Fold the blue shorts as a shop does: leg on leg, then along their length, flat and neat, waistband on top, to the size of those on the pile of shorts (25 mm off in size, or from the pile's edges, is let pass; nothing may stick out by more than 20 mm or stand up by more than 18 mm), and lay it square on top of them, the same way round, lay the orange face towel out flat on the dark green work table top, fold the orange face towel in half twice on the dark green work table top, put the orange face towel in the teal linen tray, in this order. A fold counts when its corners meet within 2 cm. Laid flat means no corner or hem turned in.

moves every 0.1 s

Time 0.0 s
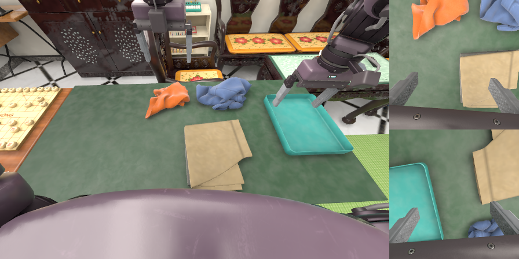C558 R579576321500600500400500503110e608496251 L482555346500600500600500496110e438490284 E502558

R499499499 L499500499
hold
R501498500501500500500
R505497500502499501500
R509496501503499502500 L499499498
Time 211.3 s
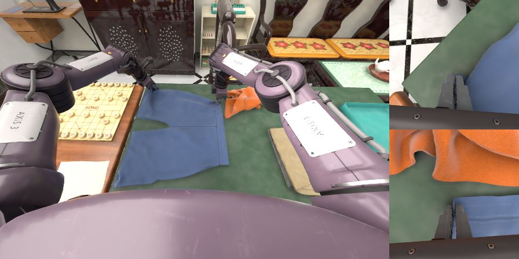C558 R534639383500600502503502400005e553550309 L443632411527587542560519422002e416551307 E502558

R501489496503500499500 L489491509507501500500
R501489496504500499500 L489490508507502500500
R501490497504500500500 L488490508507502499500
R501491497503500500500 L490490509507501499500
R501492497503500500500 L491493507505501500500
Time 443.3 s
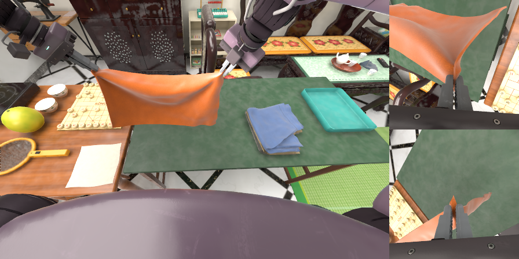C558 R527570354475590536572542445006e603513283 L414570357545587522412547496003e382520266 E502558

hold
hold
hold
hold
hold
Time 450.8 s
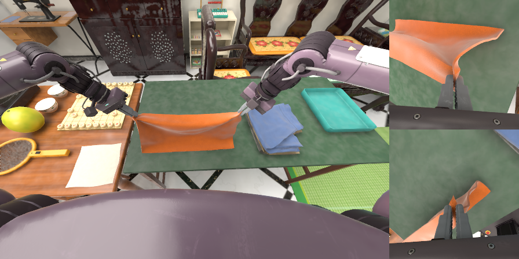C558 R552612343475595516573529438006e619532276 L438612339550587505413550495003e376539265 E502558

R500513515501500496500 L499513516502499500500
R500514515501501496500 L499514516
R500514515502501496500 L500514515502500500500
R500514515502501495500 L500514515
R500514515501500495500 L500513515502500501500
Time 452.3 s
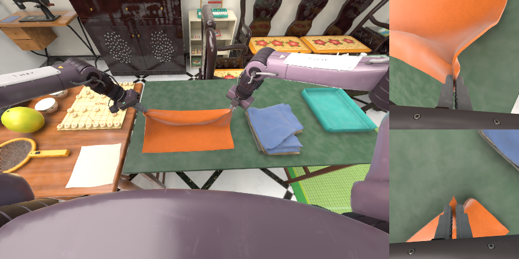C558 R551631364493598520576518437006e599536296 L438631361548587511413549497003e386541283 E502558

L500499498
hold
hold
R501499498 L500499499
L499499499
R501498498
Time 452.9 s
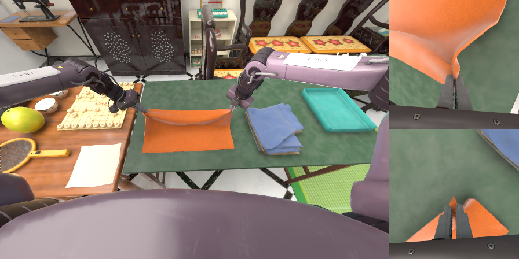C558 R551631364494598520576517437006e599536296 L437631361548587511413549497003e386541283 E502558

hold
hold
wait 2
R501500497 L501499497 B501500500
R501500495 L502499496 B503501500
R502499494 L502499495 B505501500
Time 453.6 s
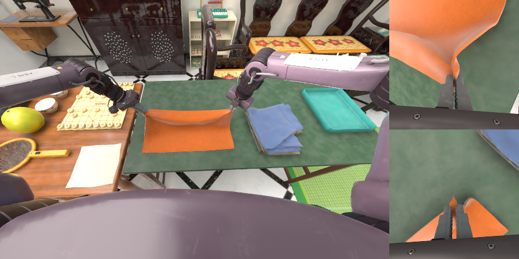C558 R551631364494598520576517437006e599536296 L437631360548587511413549497003e385541283 E502558

R502499494 L501499494 B506502500
R502500492 L502500492 B507502500
R502499490 L503499490 B508502500
R502499489 L503498488 B510502500
R504499488 L503498487 B511503500
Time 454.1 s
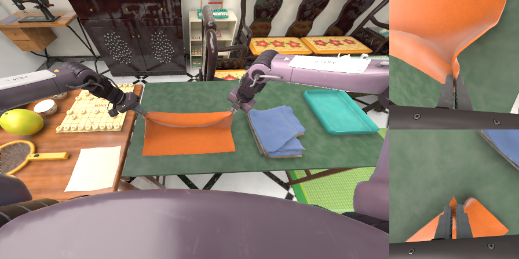C558 R551631360494598520576517437006e602536294 L438631357548587511413549497003e383542280 E502558

R504499487 L503499487 B512503500
R503499486 L503500486 B512503500
R503499485 L503499486 B513503500
R504500484 L503499484 B514504500
R504500484 L504499484e495499492 B515504501
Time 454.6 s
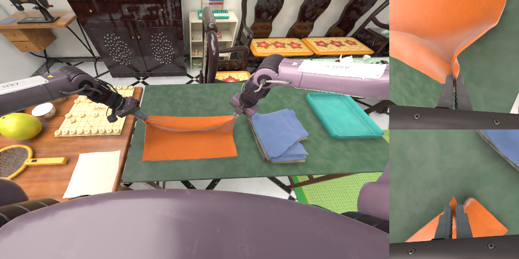C558 R553631353494598520576517437006e607536291 L440631350548587511413549497003e379543275 E502558

R504500484e507498493 L504499484 B516504501
R504499483 L504499483 B516504500
R504499483 L504500482 B516504500
R504500482 L504499482 B516504500
R504499483 L504498483 B516504500
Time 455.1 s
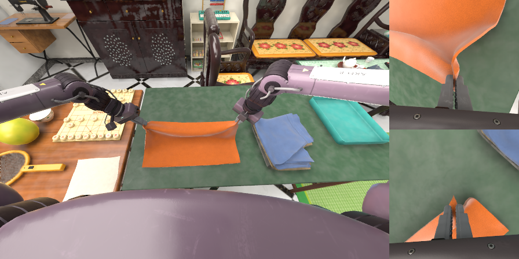C558 R555631343494598520576517437006e612535285 L442631340548587511413549497003e377543268 E502558

R504499483 L503499484 B515504500
R504500484 L503499484 B515504500
R504500484 L504499484 B515504500
R503499485 L504499484 B514504500
R503499485 L503500485 B513503500
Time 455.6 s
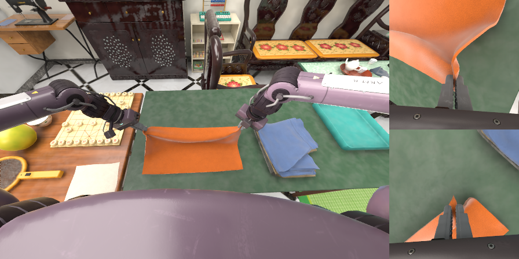C558 R557631335494598520576517437006e617536280 L444631332548587511413549497003e374545262 E502558

R503499486 L503499486 B513503500
R504500487 L503499487 B512503500
R503500489 L503499489 B511503500
R502499490 L502499489 B509502500
R502499491e503498496 L502499490 B508502500
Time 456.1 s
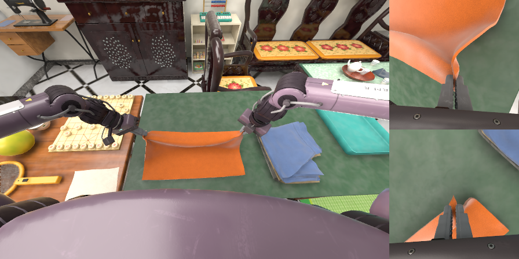C558 R558631330494598520576518437006e620537276 L445631326548587511413549497003e373547257 E502558

R502500491 L502499492 B507502500
R502500493 L501499494 B506502500
R501500496 L501500495 B504501500
R501499497 B502501500
R501499497 L501499497
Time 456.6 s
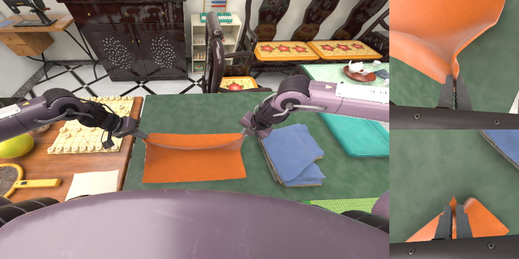C558 R559631326494598519576517437006e621537274 L445631323548587511413549497003e372548255 E502558

hold
hold
hold
hold
hold
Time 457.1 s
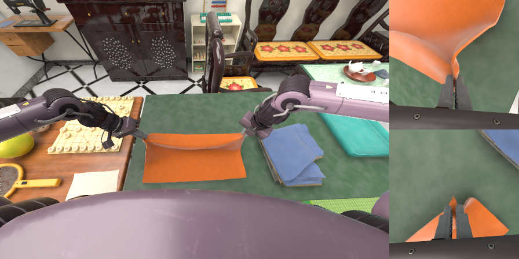C558 R559631326494598520576517437006e621537275 L445631323548587511413549497003e372548255 E502558

hold
R500502501 L500502501
R500506505500500499500 L500505505
R501509510499500498500 L500509510499501499500
R501511514499500498500 L500511514
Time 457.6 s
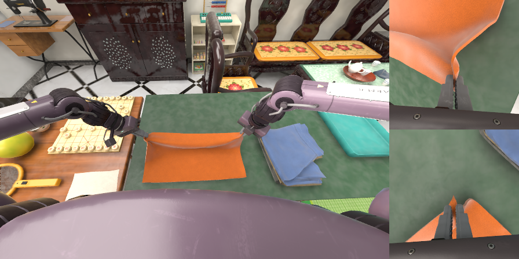C558 R559634330496598519576515437006e619537278 L445634326549587510413550497003e373547259 E502558

R500513515500500498500 L500513515499500499500e506501520
R501514513500501497500 L500513514499500499500
R501513513500501497500 L500512513499500499500
R501512514500500498500 L500512512499500499500
R501512514499500498500 L501513512499500499500
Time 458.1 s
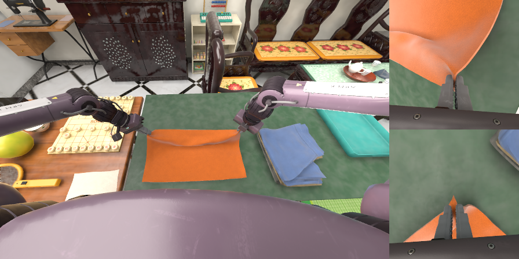C558 R559641337500598518576512436006e613539285 L445641334551586507414551496003e376548268 E502558

R501512513499500498500 L501512513499501498500
R501512513500500497500 L501512513
R501512512500500497500 L500511513500500499500
R501512512499500498500 L500511512499500499500
R500512511498501498500 L501511512
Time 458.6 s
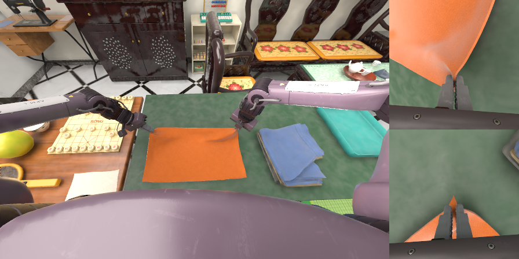C558 R559649346504599516576507436006e606542292 L446649342553585505416553495003e381549277 E502558

R500511511 L500511512499500499500
R500511511499500498500e484504512 L500510512499500498500
R501510511498500498500 L500510511500501498500
R501510511498500498500 L499511511500501498500
R502511510498500498500 L499510512499500498500
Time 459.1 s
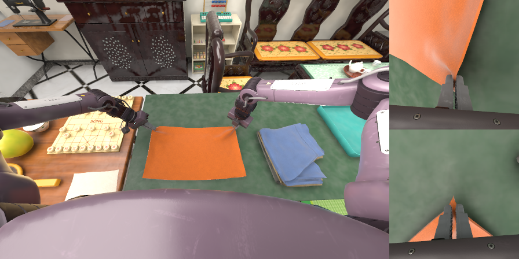C558 R559655352508599512576502435006e598545298 L445655349556583503417556495003e386552284 E502558

R501511510498500498500 L500510511
R500509509 L501508510500500499500
R500508507 L501507508
R501506506500500500500 L500506506
R501505506 L500505505500500500500
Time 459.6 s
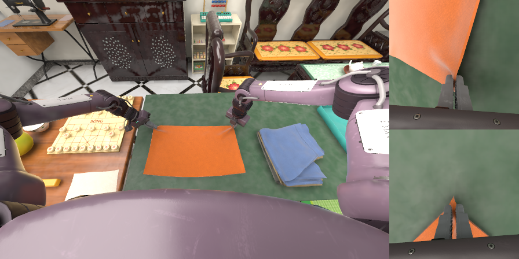C558 R559660357509599510576500435006e593549301 L445659354557582502418557495003e390556289 E502558

R501504505 L499503504
R500503503 L500502503
hold
hold
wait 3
L500499500
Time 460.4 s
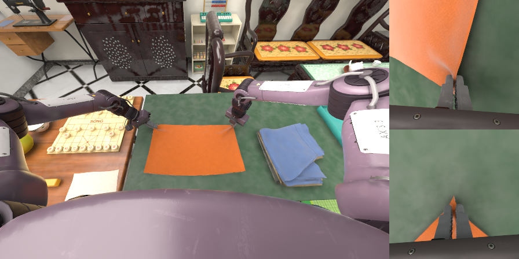C558 R559661358509599511576500435006e591550302 L445660355557582502418557494003e392557291 E502558

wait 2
L501499499
hold
R501501499500500500514 L501499499500500500515
R501500499500500500506 L501499500500500500505
R501500499500500500518 L500498500500500500507
R500500499 L500498500
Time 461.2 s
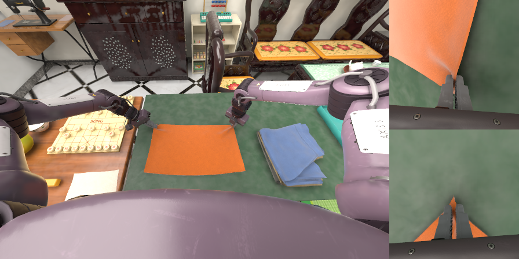C558 R559661358509599511576500435006e591550302 L445660355557582502418557494003e392557291 E502558

R500500499500500500530 L500498500500500500511
L501498500
R500498499500500500525 L500498500500500500509
R500496499 L498497499
R500493499500500500503 L495497499
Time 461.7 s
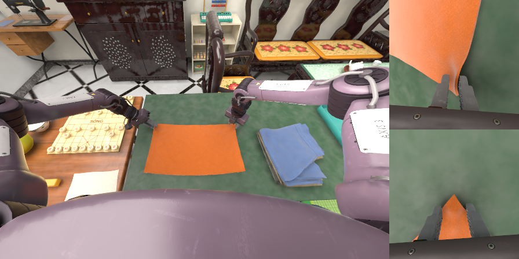C558 R559660358510599510576499435039e591550302 L444659356557582502418557494015e392556291 E502558

R501490499 L492496499
R501487498 L490494499500500500503
R500485497 L489492499
R500484496 L489490499501500501507
R501480495500497501500 L491486499502500506500e498486500
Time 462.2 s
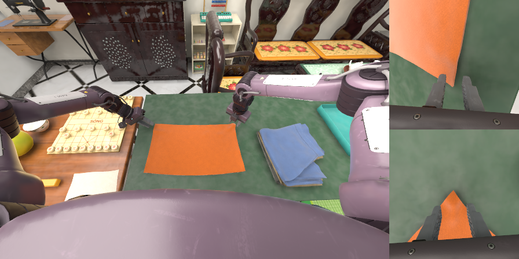C558 R559652357510599510577499436039e593546301 L438656356556583503417556495025e390554289 E502558

R501477494501494502504 L492480499504500512508
R500476492501493502500 L493475499505500514500
R501477490500493501500 L493474498505501514503e494488493
R500480491500494501500e506487494 L494479499504501512500
R500486493500496501500 L496485500503500509500
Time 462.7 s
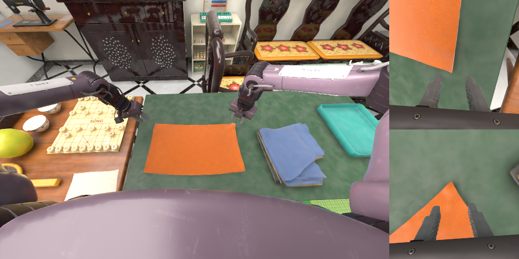C558 R558641354506599512583502445043e599538297 L434645356536593509407537499036e386545285 E502558

R500493497 L498491501
R501499498500499500500
R500499499500499500503
R501499499500500500500
hold
L501499498
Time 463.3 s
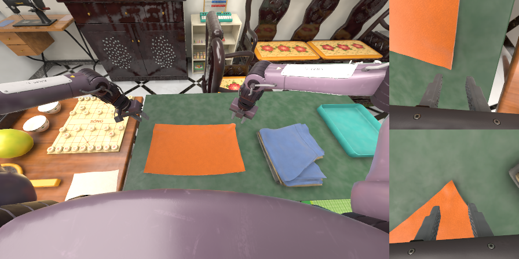C558 R558640353505599512585502447043e600537296 L434643356533594511406533499036e386544285 E502558

R500500499500500500503
R500500499500500500494
hold
hold
R501499499501500500504 L501499499
L503499499 B500502500
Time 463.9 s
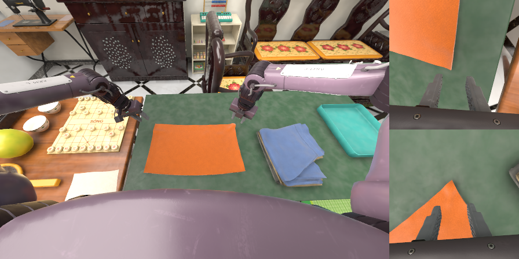C558 R558640353505599512585502447040e600537296 L434643356533594511406533499036e386544285 E502558

L506499499 B500505500
L507500499 B499507500
L507500500 B499509500
L508499499 B499509500
L509498499 B499509500
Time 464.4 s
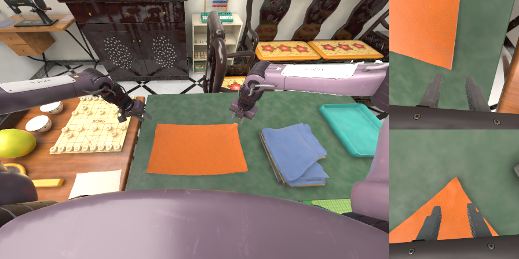C558 R558640353505599513585503447040e600537296 L437643357533594511406533499036e388544286 E502558

L510499500 B499508500
L509499500 B499507500
L505499500 B499505500
L503499499 B500503500
hold
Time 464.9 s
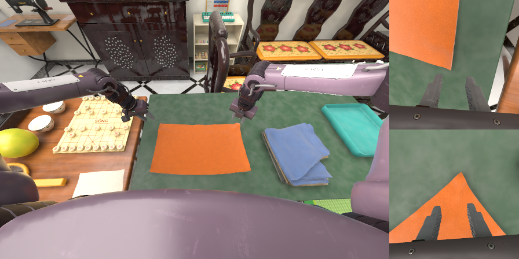C558 R559640353505599513585503447040e600537296 L441643357533594511406533499036e389544287 E502558

L501499499500500501500
hold
hold
hold
hold
hold
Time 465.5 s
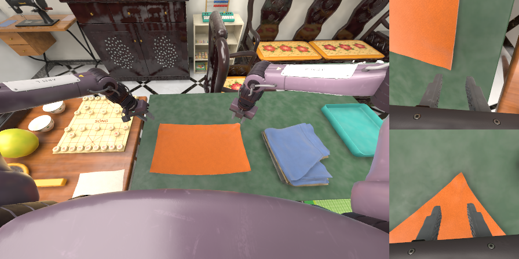C558 R558640353505599513585503447040e600537296 L441643357532594510405533499036e389544288 E502558

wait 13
L501499499
L503499501 B499500502
L507499503500501500500 B498501506
L511499505500502500500 B497501510
L514499507500503500500 B497501513
L518499509500503500500 B496502515
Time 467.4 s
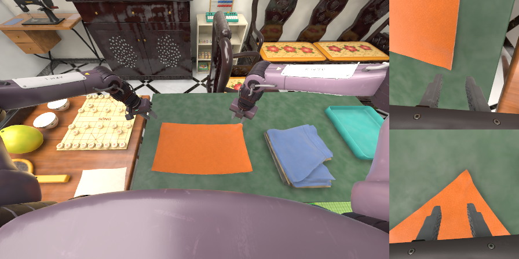C558 R558640353505599513585503447040e600537296 L444643359533594510405533501036e392544290 E502558

L521499511500504500500 B495503518
L523499512501504500500 B494503520
L524499512501504500500 B494502521
L524499511500504500500 B494502521
L524499511500504500500 B494502520
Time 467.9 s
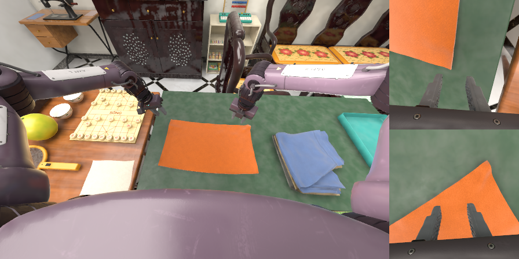C558 R558640353505599513585503447040e600537296 L457643366533594507406533509036e402545300 E502558

L522499510500504500500 B494502519
L520499508500503500500 B495502517
L516499506501502500500 B496502515
L513499504501502500500 B497502511
L508499502500502500500 B498501507
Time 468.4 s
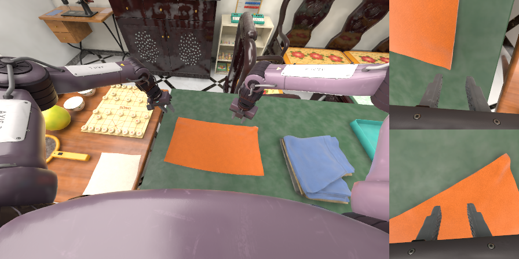C558 R558640353505599513585503447040e600537296 L467643371534594505406533514036e411546305 E502558

L504499501 B499500503
hold
hold
hold
hold
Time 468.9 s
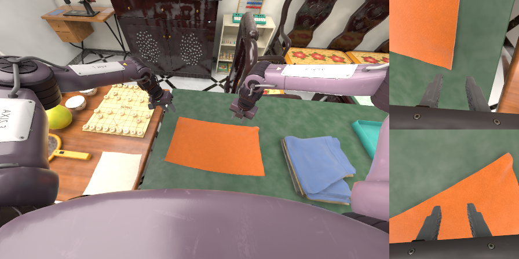C558 R558640353505599513585503447040e600537295 L468643372534594505407533515036e412546306 E502558

R491499494500499500500 L500500499
R482499490500498500500 L501501498500500501500
R472500485499497500500 L502501498500501502500
R465500482498496500503 L502501499499501503500
R461500481499496500500 L503501499499500503500
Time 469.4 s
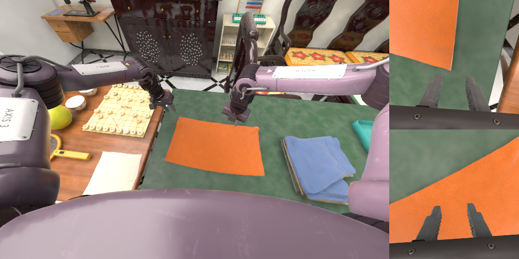C558 R549640349505599512586502450040e596537298 L469644372532595504406531516036e414546307 E502558

R461500480499496501500 L504502498500500502500
R461500480498496501500e477501512 L503502498500501502500
R461501481498496500494 L504502498500501503503
R460501481499496500500 L503502499500501503500
R460501480499496501500 L503502498499501503500
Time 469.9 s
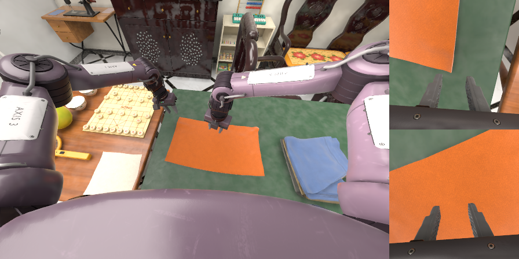C558 R528641339503599510590501457043e584539304 L471646371527596503405526516036e418546309 E502558

R461500480499496501500 L503501498499500503500
R462499480499496500500 L503502499500500503496
R462501480498496500500e468503507 L504502498500501502500
R463504480498496501500 L504503498500501502500
R464506481498496500500 L505504498499501503505
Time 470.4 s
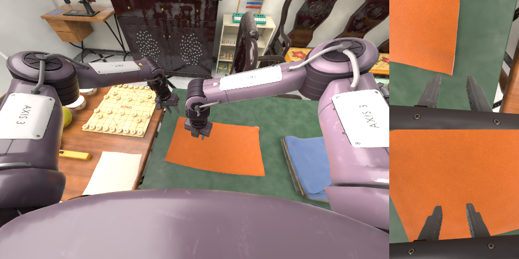C558 R504641327502600507593501464037e568540308 L473647371522598502404521517037e423546310 E502558

R464508481498496500500 L507506498499501504500
R464512481498495500503 L507508499500501504500
R465515482497495500500 L507509499500501504500
R465516482497496499500 L507509498499501504500
R465517483497496499500 L508510497499501504500
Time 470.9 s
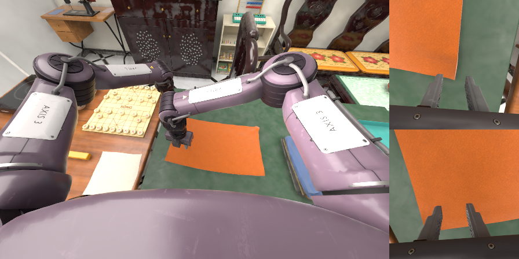C558 R484648318503600502596498472040e548547309 L476651371515599500403515519034e431548312 E502558

R465517483497496500495 L509510497500501504500
R467517484498496500500e463512490 L508510497500501504500
R473513486498496500500 L507508498499501503500
R481508489498497500505e480513492 L505504498500501502500
R491504494 L503501498
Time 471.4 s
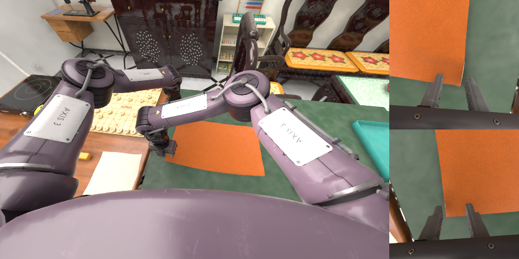C558 R469656310504600497598496479035e531554304 L480657371510600498403510521034e439552314 E502558

L502500499500500501500
L501500499
R501499500
hold
hold
